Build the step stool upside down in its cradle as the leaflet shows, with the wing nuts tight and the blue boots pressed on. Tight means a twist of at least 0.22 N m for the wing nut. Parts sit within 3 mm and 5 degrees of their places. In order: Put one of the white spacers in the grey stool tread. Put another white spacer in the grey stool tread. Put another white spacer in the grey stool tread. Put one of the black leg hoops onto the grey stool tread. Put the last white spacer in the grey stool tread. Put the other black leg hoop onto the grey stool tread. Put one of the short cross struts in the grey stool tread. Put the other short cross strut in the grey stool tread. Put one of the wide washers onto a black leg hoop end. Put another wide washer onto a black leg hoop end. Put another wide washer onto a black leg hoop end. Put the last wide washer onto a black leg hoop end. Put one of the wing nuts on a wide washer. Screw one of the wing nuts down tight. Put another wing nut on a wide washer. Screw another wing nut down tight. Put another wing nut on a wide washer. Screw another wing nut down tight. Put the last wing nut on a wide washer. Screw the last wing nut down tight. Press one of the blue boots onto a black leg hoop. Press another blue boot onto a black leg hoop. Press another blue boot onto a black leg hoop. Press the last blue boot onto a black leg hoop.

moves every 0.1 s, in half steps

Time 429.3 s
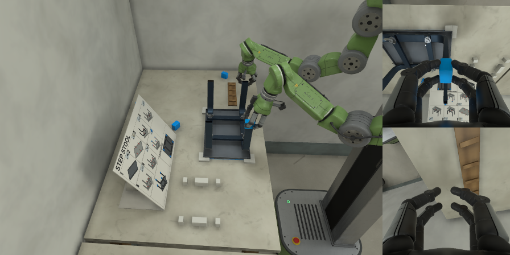C545 R573731565511597522407503536017t518483646i518516646m482517646r482484646e631676508 L554701452470595501491498400018t518516645i518482645m482482645r482516645e633667405

L506508496
L506510496
L504510496
L504512496
L506510496
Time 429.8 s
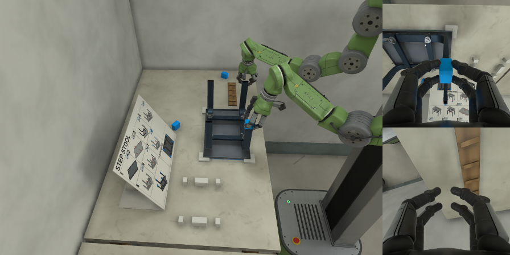C545 R573731565511597522407503536017t518483646i518516646m482517646r482484646e631676508 L554702452470595501491499400018t518516645i518482645m482482645r482516645e633667405

hold
hold
R470490500504480500500t500496500i500505500m500504500r500495500 Lt500484493i500525489m500524489r500476489
R438486503510458497500t500490500i500510500m500510500r500489500 L504508496t500496498i500506498m500506498r500494498
R414486505514442499500t500488500i500513500m500512500r500487500 Lt500501500i500499500m500499500r500501500
R404490506516432501500 Lt500501500m500499500r500501500
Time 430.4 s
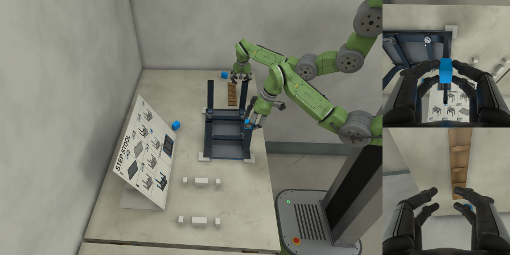C545 R564730567508596528402503517031t518476646i518523646m482523646r482477646e625674509 L554702452470595501491498400020t518517645i518481645m482481645r482517645e633667405

R398490508516428503500i500505500m500505500 L504506496t500502500i500499500m500499500r500501500
R400490510516430505500 L502498496t500502500i500499500m500499500r500502500
R418490508514442505500 L502482496t500507500i500494500m500494500r500508500
R442494505510456505500 L502464494t500508501i500491501m500491501r500509501
R470496500506474506500 L497450488t500507501r500508501
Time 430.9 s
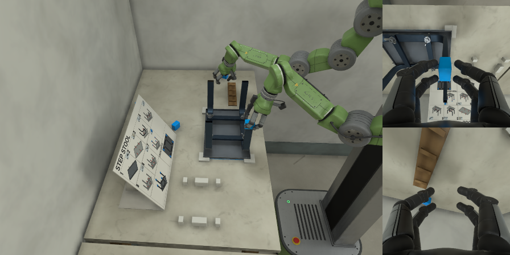C545 R537728571485591539409503458044t518470646i518530646m482530647r482470646e617671511 L554699451470595501491498400034t518524645i518474646m482475646r482524646e633666405

R490496499502488504500 L492448479t500504501i500497501m500496501
R500498498 L482458453500498498500m500499500
L472472428
L464490407500498496500t500501500
L460504395
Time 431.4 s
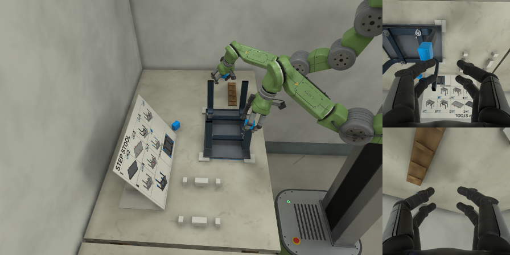C545 R536727571482590539412502453044t518470646i518530646m482530647r482470646e617671511 L548690437472596501492498400041t518528646i518471647m482471646r482528646e630662402

L459512391500500498500
L461512391500500498500
L464514395
Re498496500 L468516400498498498500e474512476
L475512418
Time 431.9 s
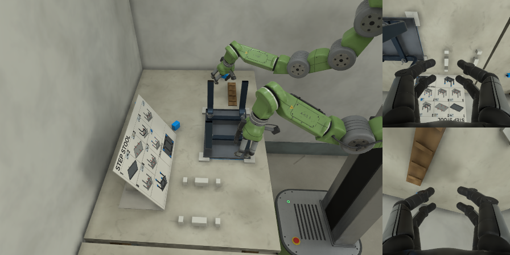C545 R536727571482590539412502453044t518470646i518530646m482530647r482470646e617671511 L538694409474597501492499400041t518529646i518471647m482471646r482528646e625664395

L485508439
L493504466498500500500
L497500486
hold
R502498500
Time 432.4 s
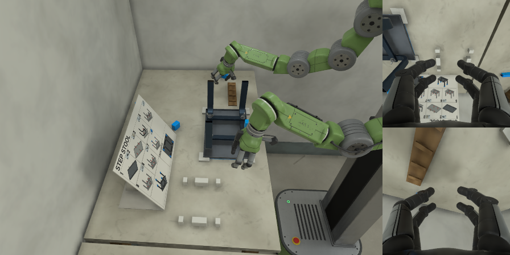C545 R536727571482590539412502453044t518470646i518530646m482530647r482470646e617671511 L535695401475597500492498400041t518529646i518471647m482471646r482528646e623664392

hold
hold
hold
B504496504
B511488512
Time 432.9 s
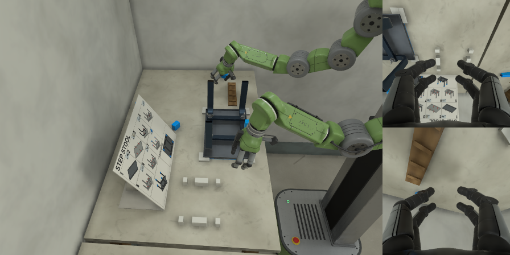C545 R535727570482590539412502453044t518470646i518530646m482530647r482470646e616671511 L535695401475597500493498400041t518529646i518471647m482471646r482528646e622664393

B519480521
B526473528
B533466535
B539460541
B544456546
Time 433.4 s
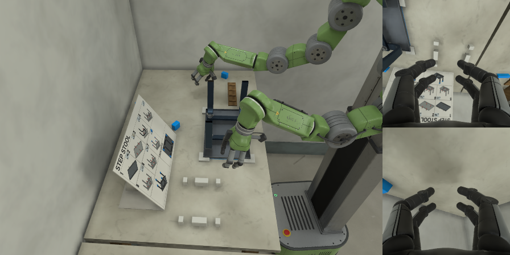C545 R503727570477590536419502442044t518470646i518530647m482530647r482470646e594670520 L525695402475597497505498400041t518529646i518471647m482471646r482528646e614664403

L502500500 B547453549
B548452550
B547453550
B546454548
B543457545
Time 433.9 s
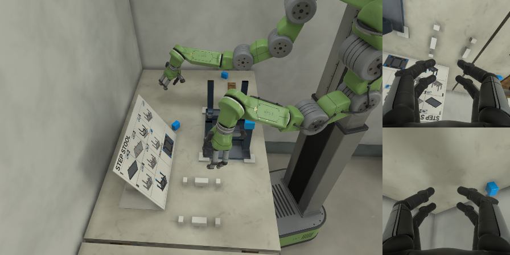C545 R457728562471590531430502428044t518470646i518530646m482530647r482470646e557671530 L509695401476597492523498403041t518529646i518471647m482471646r482528646e597665418

B539461541
B532467535
B526473528
B519480520
B511488512
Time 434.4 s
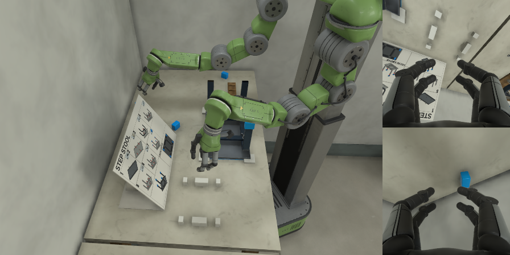C545 R431728554468591528438503421044t518470646i518530646m482530647r482470646e532671532 L500696399477597490533498406041t518529646i518471647m482471646r482528646e585665426

hold
hold
hold
hold
hold
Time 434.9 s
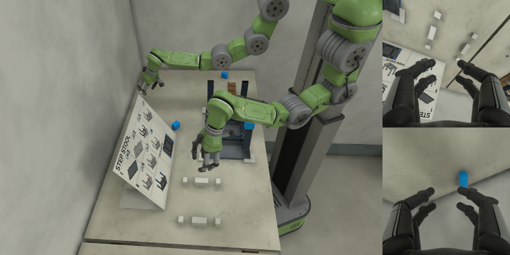C545 R432727553467590528439502421044t518470646i518530646m482530647r482470646e530671532 L502695398477597490534498406041t518529646i518471647m482471646r482528646e585665427

hold
hold
hold
hold
hold
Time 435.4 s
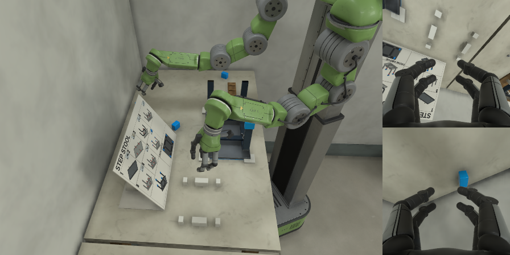C545 R431727553468590528439502421044t518470646i518530646m482530647r482470646e530671532 L501695398477597490534498406041t518529646i518471647m482471646r482528646e584665427

R489504491502490502500
R471514482502480504500
R460524477504472506500
R458528475505468508500
R466524479503472508500
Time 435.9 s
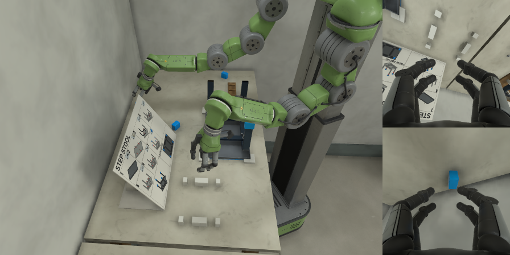C545 R422733548459588523456503410044t518470646i518530646m482530647r482470646e526670532 L501696398477597490534498406041t518529646i518471647m482471646r482528646e584665427

R477516484500478506500
R487508491500486504500
R494504496500492504500
R498500498
hold
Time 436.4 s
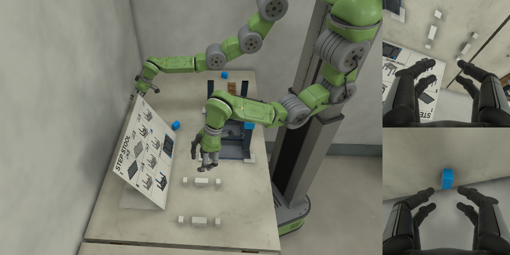C545 R419735547455587519465502407044t518470646i518530646m482530647r482470646e525669532 L501695398477597490534498406041t518529646i518471647m482471646r482528646e584665427

hold
hold
R509478491500502498500 L510494475498500504500
R519456482498504494500 L520492446497500508500
R526432470497508492500 L528492422497500510500
R531420461497510490500 L535490407497500512500
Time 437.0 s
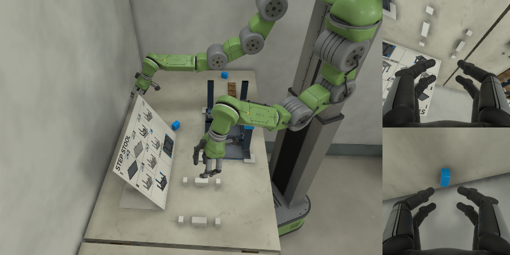C545 R422728543458589520462502408044t518470646i518530646m482530647r482470646e527669530 L503694389473595488534498406041t518529646i518471647m482471646r482528646e586666424

R529414458495510490500 L538490403495500514500
R525412462495510488500 L540492402493500515500
R525414464495508488500 L539490405493500515500
R528420468495508490500 L537490407493500515500
R526438474497508492500 L537490407493500515500
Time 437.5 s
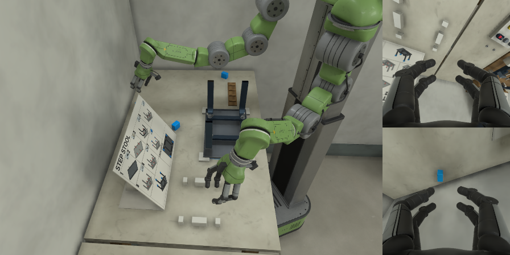C545 R429706533467592519455502411044t518470646i518530646m482530647r482470646e526663526 L513692363460590484533499406041t518529646i518471647m482471646r482528646e591668417

R519454480497506492500 L539492409493498517500
R511474489 L537494411493498517500
R504486496 L534496421493498515500
L529496435495498510500
L522496454497500508500
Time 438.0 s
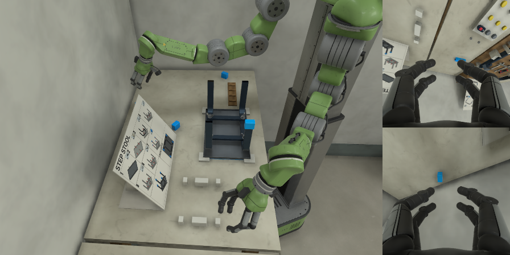C545 R431700530470594519453503412044t518470646i518530646m482530647r482470646e525660525 L520690342450584481534499406041t518529646i518471647m482471646r482528646e594669409

L514496475
L507498491498500502500
L504498498
hold
hold
L502498502
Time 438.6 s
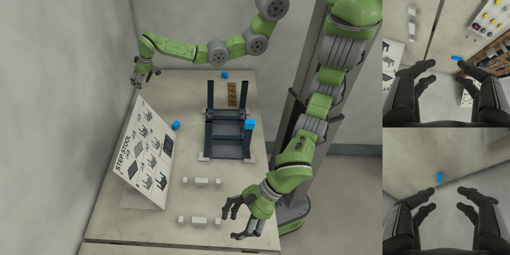C545 R431700530471594519453503412044t518470646i518530646m482530647r482470646e525660525 L522690337447582480534498406041t518529646i518471647m482471646r482528646e595669407

hold
hold
L502496504
R502498504
hold
R502498502
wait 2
